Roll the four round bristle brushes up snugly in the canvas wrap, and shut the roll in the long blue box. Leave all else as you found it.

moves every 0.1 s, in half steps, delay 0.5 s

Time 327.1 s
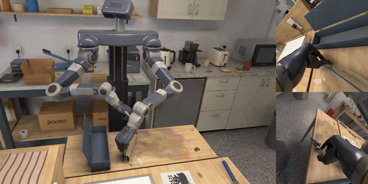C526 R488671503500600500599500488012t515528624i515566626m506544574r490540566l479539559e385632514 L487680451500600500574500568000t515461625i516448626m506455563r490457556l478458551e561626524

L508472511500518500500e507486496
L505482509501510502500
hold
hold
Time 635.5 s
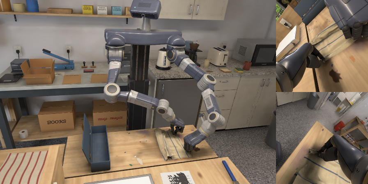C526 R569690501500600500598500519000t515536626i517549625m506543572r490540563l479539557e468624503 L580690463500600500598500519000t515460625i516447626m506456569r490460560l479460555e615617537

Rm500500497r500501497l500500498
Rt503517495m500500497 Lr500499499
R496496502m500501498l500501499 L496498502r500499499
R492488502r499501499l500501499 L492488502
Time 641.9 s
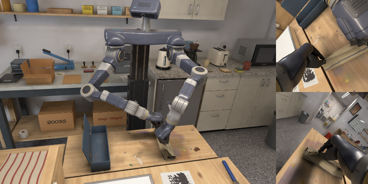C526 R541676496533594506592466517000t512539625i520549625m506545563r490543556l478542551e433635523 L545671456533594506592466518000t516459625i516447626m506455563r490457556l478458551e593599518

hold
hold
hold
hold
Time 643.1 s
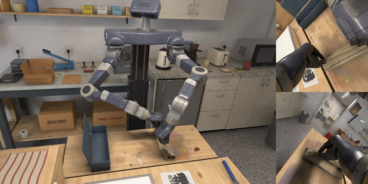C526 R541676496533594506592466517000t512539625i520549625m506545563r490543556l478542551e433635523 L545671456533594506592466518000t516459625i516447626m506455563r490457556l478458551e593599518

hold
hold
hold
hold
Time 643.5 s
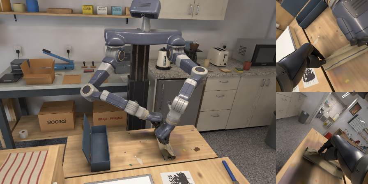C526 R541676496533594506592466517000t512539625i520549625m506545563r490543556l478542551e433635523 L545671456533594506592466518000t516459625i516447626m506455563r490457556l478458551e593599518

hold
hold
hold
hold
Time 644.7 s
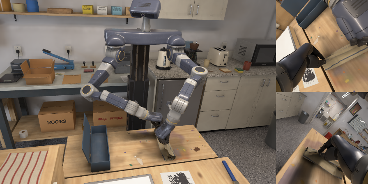C526 R541676496533594506592466517000t512539625i520549625m506545563r490543556l478542551e433635523 L545671456533594506592466518000t517459625i516447626m506455563r490457556l478458551e593599518

hold
hold
hold
hold
hold
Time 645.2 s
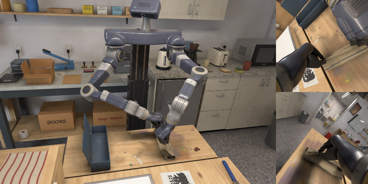C526 R541676496533594506592466517000t512539625i520549625m506545563r490543556l478542551e433635523 L545671456533594506592466518000t517459625i516447626m506455563r490457556l478458551e593599518

hold
hold
hold
hold
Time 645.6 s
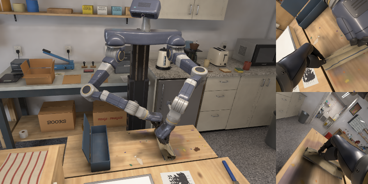C526 R541676496533594506592466517000t512539625i520549625m506545563r490543556l478542551e433635523 L545671456533594506592466518000t517459625i516448626m506455563r490457556l478458551e593599518

hold
hold
hold
hold
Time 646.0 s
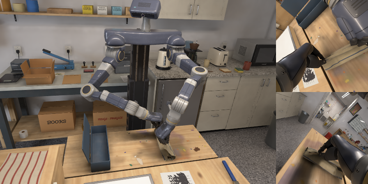C526 R541676496533594506592466517000t512539625i520549625m506545563r490543556l478542551e433635523 L545671456533594506592466518000t517459625i516448626m506455563r490457556l478458551e593599518

hold
hold
hold
hold
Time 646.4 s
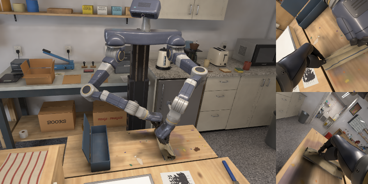C526 R541676496533594506592466517000t512539625i520549625m506545563r490543556l478542551e433635523 L545671456533594506592466518000t517459625i516447626m506455563r490457556l478458551e593599518

hold
hold
hold
hold
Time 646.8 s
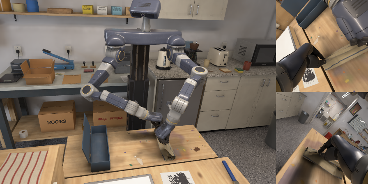C526 R541676496533594506592466517000t512539625i520549625m506545563r490543556l478542551e433635523 L545671456533594506592466518000t517459625i516448626m506455563r490457556l478458551e593599518

hold
hold
hold
hold
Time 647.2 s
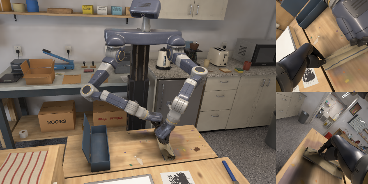C526 R541676496533594506592466517000t512539625i520549625m506545563r490543556l478542551e433635523 L545671456533594506592466518000t517459625i516448626m506455563r490457556l478458551e593599518

R491508500502500495500 L489512501502500495500
R481516499502500490500 L479524500502500490500
R478518498502500490500 L474530498501500488500
R478518498502500490500 L476528497502500490500
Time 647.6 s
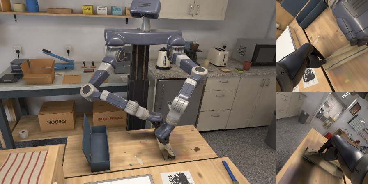C526 R541676496533594506592466517000t512539625i520549625m506545563r490543556l478542551e433635523 L545671456533594506592466518000t517459625i516448626m506455563r490457556l478458551e593599518

R484516499501500493500 L479528500501500493500
R487516500502500495500 L485528501500500496500
R489516501 L487528500500500496500
R491514500 L488524499
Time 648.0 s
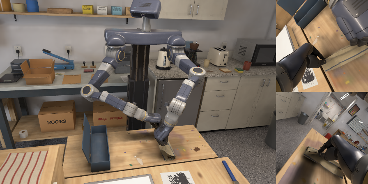C526 R538678496538592507591462517000t512539625i520549625m506545563r490543556l478542551e432638528 L542675455538592507591462517000t517459625i516448626m506455563r490457556l478458551e586600516

R494508501 L492514502
hold
hold
hold
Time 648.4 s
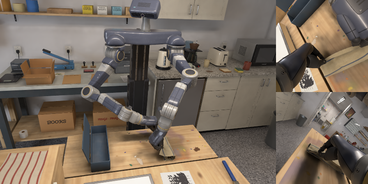C526 R535682495543590508588456517000t512539625i520549625m506545563r490543556l478542551e432642533 L538681455542590508589457517000t517459625i516448626m506455563r490457556l478458551e577603516

hold
hold
hold
R503498501 L502498504
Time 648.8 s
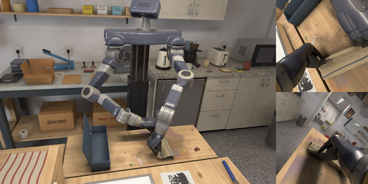C526 R534684495543590508588456517000t512539625i520549625m506545563r490543556l478542551e432642533 L536684454543590508588456517000t517459625i516448626m506455563r490457556l478458551e574604516

hold
R502498504499500498500
hold
R501500502500500500500
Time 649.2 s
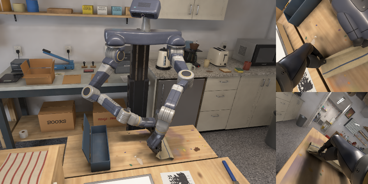C526 R534684495543590508589457517000t512539625i520549625m506545563r490543556l478542551e432642533 L537684454543590508588456517000t517459625i516448626m506455563r490457556l478458551e574604516

R501500502
hold
hold
hold
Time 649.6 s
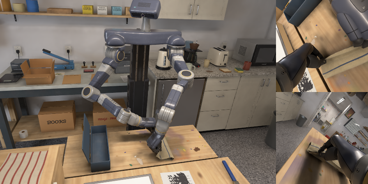C526 R534684495543590508588456517000t512539625i520549625m506545563r490543556l478542551e432642533 L537684454543590508588456517000t517459625i516448626m506455563r490457556l478458551e575604516

hold
hold
hold
hold
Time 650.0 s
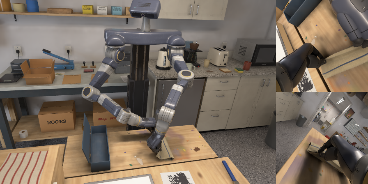C526 R534684495543590508588456517000t512539625i520549625m506545563r490543556l478542551e432642533 L537684454543590508588456517000t517459625i516448626m506455563r490457556l478458551e575604516

hold
hold
hold
hold
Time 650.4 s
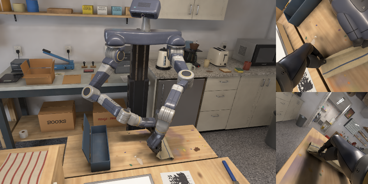C526 R534684495543590508588456517000t512539625i520549625m506545563r490543556l478542551e432642534 L537684454543590508588456517000t517459625i516448626m506455563r490457556l478458551e575604516

hold
hold
hold
hold
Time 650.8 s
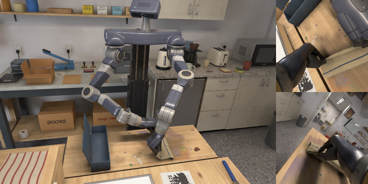C526 R534684495543590508588456517000t512539625i520549625m506545563r490543556l478542551e432642533 L537684454543590508588456517000t518459625i516448626m506455563r490457556l478458551e575604516

hold
hold
hold
hold
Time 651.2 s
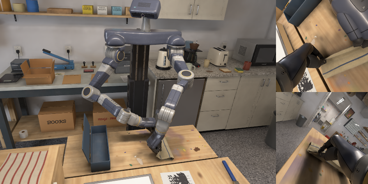C526 R534684495543590508588456517000t512539625i520549625m506545563r490543556l478542551e432642533 L537684454543590508588456517000t518459625i516448626m506455563r490457556l478458551e575604516

hold
hold
hold
hold
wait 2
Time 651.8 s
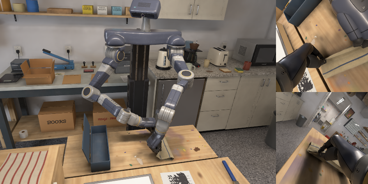C526 R534684495543590508588456517000t512539625i520549625m506545563r490543556l478542551e432642533 L537684454543590508588456517000t518459625i516448626m506455563r490457556l478458551e575604516

hold
hold
hold
hold
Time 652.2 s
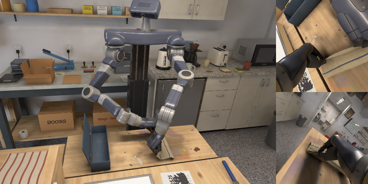C526 R534684495543590508588456517000t512539625i520549625m506545563r490543556l478542551e432642533 L537684454543590508588456517000t518459625i516448626m506455563r490457556l478458551e575604516

hold
hold
hold
hold
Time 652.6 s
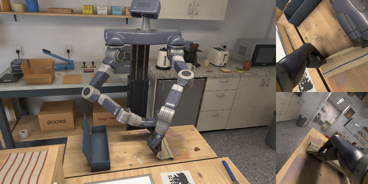C526 R534684495543590508588456517000t512539625i520549625m506545563r490543556l478542551e432642533 L537684454543590508588456517000t518459625i516448626m506455563r490457556l478458551e575604516

hold
hold
hold
hold
hold
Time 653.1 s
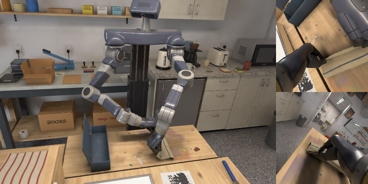C526 R534684495543590508588456517000t512539625i520549625m506545563r490543556l478542551e432642533 L537684454543590508588456517000t518459625i516448626m506455563r490457556l478458551e575604516

hold
hold
hold
hold
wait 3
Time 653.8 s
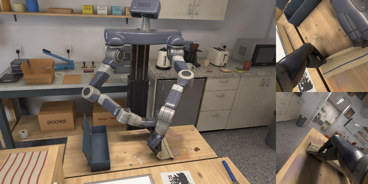C526 R534684495543590508588456517000t512539625i520549625m506545563r490543556l478542551e432642534 L537684454543590508588456517000t518459625i516448626m506455563r490457556l478458551e575604516

hold
hold
hold
hold
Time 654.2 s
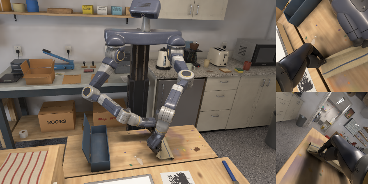C526 R534684495543590508588456517000t512539625i520549625m506545563r490543556l478542551e432642534 L537684454543590508588456517000t518459625i516448626m506455563r490457556l478458551e575604516

hold
hold
hold
hold
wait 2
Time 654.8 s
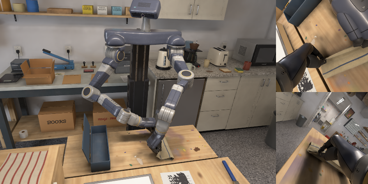C526 R534684495543590508588456517000t512539625i520549625m506545563r490543556l478542551e432642533 L537684454543590508588456517000t518459625i516447626m506455563r490457556l478458551e575604516

hold
hold
hold
hold
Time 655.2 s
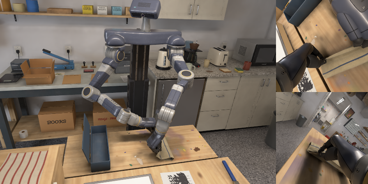C526 R534684495543590508588456517000t512539625i520549625m506545563r490543556l478542551e432642534 L537684454543590508588456517000t518459625i516447626m506455563r490457556l478458551e575604516

hold
hold
hold
hold
